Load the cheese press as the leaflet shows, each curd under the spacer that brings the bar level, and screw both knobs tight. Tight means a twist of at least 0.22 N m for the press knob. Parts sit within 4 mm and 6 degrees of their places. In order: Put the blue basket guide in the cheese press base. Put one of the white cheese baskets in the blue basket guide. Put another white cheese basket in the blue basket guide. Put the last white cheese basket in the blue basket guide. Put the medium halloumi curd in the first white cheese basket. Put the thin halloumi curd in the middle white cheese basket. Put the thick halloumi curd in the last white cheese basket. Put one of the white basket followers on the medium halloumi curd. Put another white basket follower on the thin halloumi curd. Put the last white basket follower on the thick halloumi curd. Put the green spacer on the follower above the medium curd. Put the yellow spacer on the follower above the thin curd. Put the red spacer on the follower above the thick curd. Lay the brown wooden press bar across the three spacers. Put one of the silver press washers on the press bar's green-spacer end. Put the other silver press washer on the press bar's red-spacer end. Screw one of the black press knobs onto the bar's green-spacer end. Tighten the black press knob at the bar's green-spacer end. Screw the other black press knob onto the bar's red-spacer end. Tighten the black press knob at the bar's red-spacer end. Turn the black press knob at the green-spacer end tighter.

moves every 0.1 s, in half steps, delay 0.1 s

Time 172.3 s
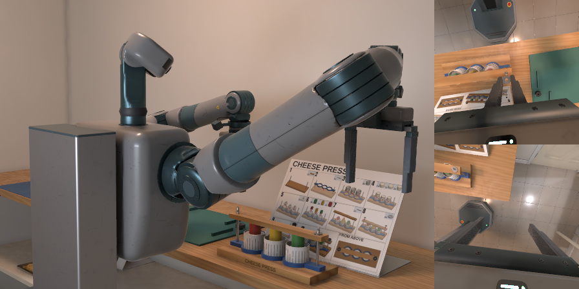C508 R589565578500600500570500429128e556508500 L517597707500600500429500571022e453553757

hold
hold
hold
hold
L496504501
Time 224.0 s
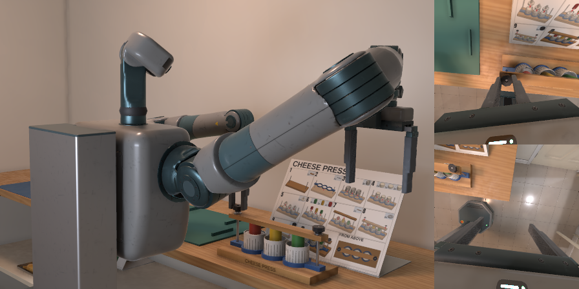C508 R589565578500600500570500429128e556508500 L517610707500600500580500441031e451558758

L498498502500646500500
L498498502500646500500
L498498500500646500500
L498498500500638500500
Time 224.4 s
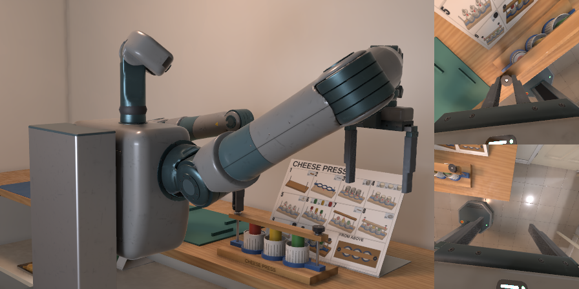C508 R589565578500600500570500429128e556508499 L517610707500600500511500401031e451560757

L498498500500600500500
L496498499498556500500
hold
hold
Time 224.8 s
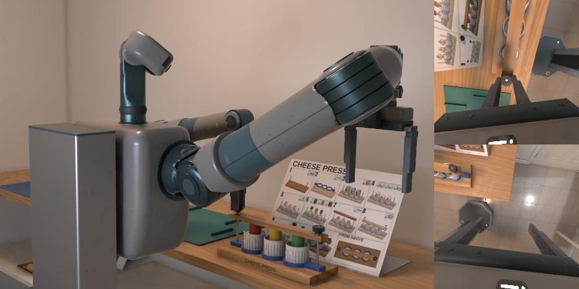C508 R589565578500600500570500429128e557508499 L517610707500600500451500413031e451561757

L496498499500502500500
hold
hold
Re502498502 L498498500500488500514e496478501
Re500498502 L496498499500468500500e493462503
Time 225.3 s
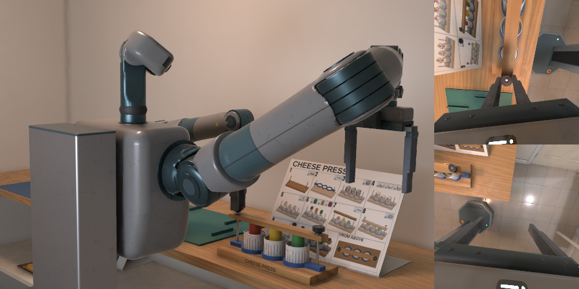C508 R589565578500600500570500429128e556508499 L517610707500600500448500414031e451561757

L498498500500430500500
L496498501500394500500e496476501
L498498502498368500500
L498498502498358500500e494482501
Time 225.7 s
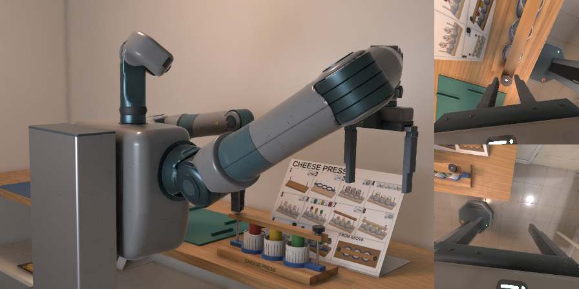C508 R589565578500600500570500429128e556507499 L517610707500600500478500403045e451556758

L498500500500354500500
L498498500500352500500
L498496498500352500500
L498498500500354500500
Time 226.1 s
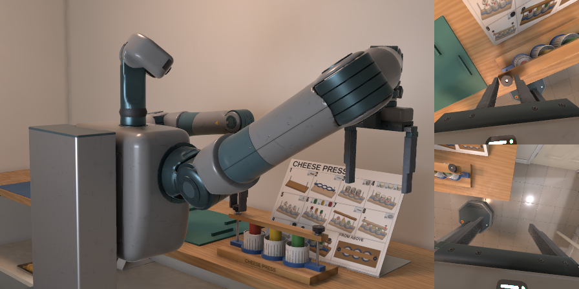C508 R589565578500600500570500429128e556508500 L517610707500600500556500417045e450553758

L496500499500354500500
L496500499498354500500e498486500
L496498499498352500500
L498498502500352500500
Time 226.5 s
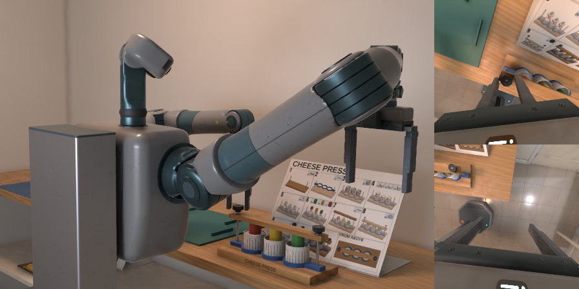C508 R589565578500600500570500429128e556508500 L517610707500600500599500485045e450552758

L498498502500352500500
L498498500500354500500
L498498500500354500500e496480499
L496498499500354500500
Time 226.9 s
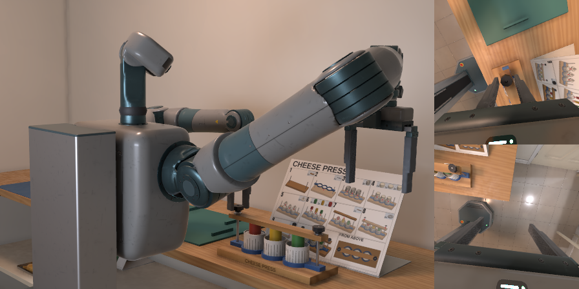C508 R589565578500600500570500429128e556507500 L518610707500600500577500563045e449549758

L496498501500352500500
L496496499500352500500
L496498499500352500500
L496498499500354500500
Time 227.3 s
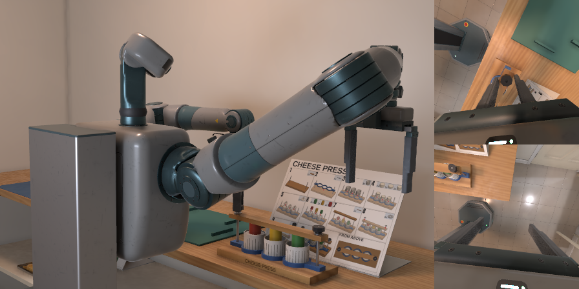C508 R589565578500600500570500429128e556508500 L517610707500600500505500600045e449546757

L498498500500354500500e498478498
L498500500500354500500
L496500501500352500500
L498498502500352500500
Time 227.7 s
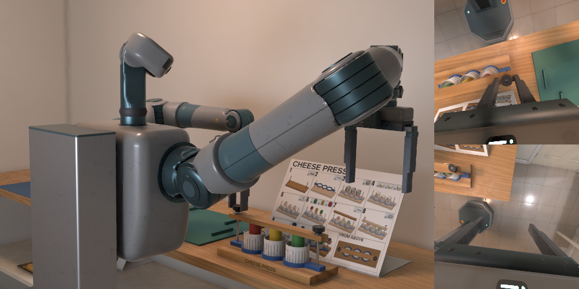C508 R589565578500600500570500429128e556508500 L517610707500600500430500571045e448543757

L498498502500354500500
L498498500500362500500
L498498500500400500500
L498498500500444500500
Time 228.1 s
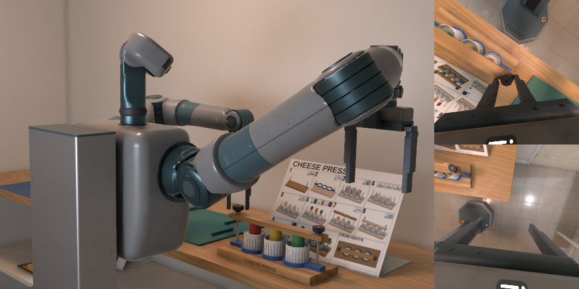C508 R589565578500600500570500429128e556508500 L517610707500600500400500497045e448540757

hold
hold
hold
hold
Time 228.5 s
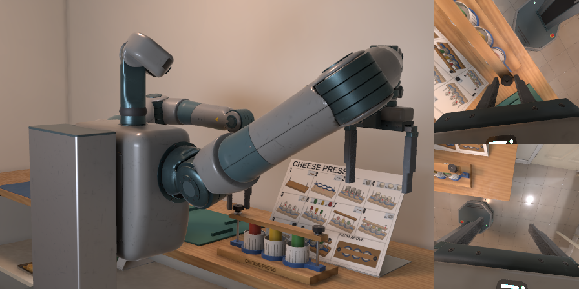C508 R589565578500600500570500429128e556508500 L517610707500600500404500473045e448539757

L496498499500514500476
L496498499500532500500e500498500
L496498499500570500500
L498498500500606500500
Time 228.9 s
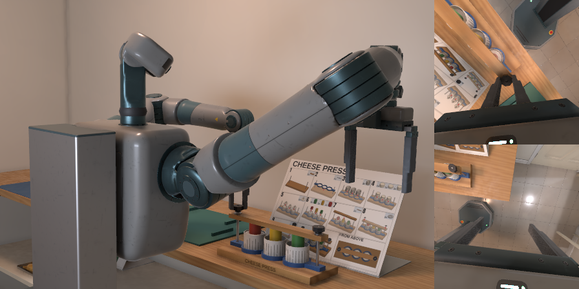C508 R589565578500600500570500429128e556508500 L517610707500600500402500483031e448539757

L496498499500630500500
L496498499500642498500
L496498499500646498500
L496498499500646500500e504520503
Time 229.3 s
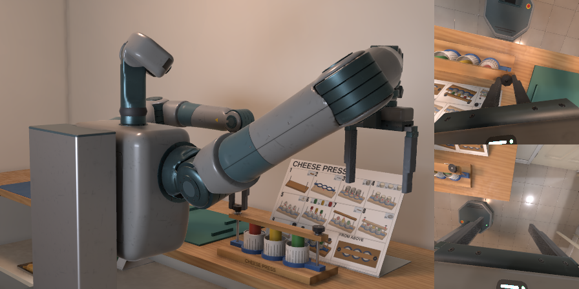C508 R589565578500600500570500429128e556508500 L518610707500600500414500551031e448542757

L496500499500646500500
L496500499500646500500
L496500499500646498500e500514502
L496500499500646498500
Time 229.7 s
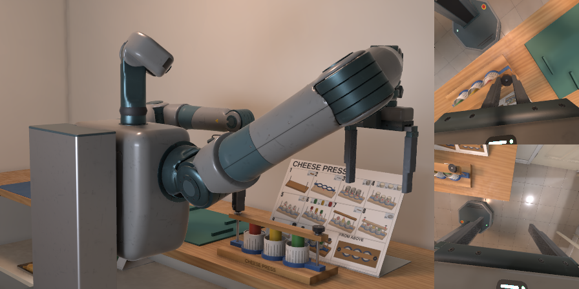C508 R589565578500600500570500429128e556508500 L518610707500600500480500598031e449545757

L496500499500646500500
L498500500500646500500
L498500500498646500500
L498500500498646500500
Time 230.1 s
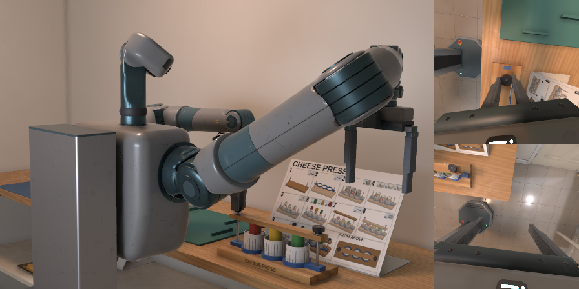C508 R589565578500600500570500429128e556508500 L518610707500600500558500581031e449547757

L498500502498646498500e500518502
L496500501498646498500
L498500502498646498500
L498500502500646500500
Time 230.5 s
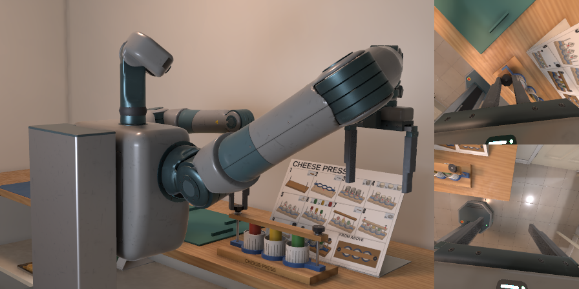C508 R589565578500600500570500429128e556507500 L517610707500600500599500512031e450550758

L498500502498646500500e502514500
L498500502498646498500
L498500502498646498500
L498500500498646500500
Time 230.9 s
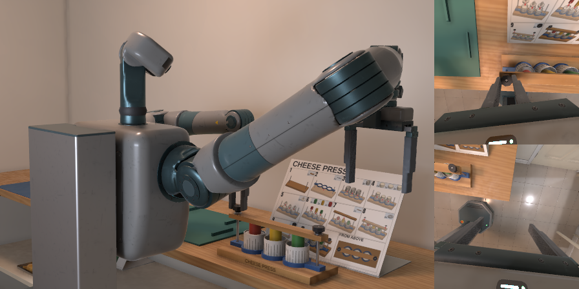C508 R589565578500600500570500429128e556507500 L517610707500600500576500435031e450553758

L498500502498646500500
L498500502498646500500e502514500
L498500500498648500500
L498500500498640500500
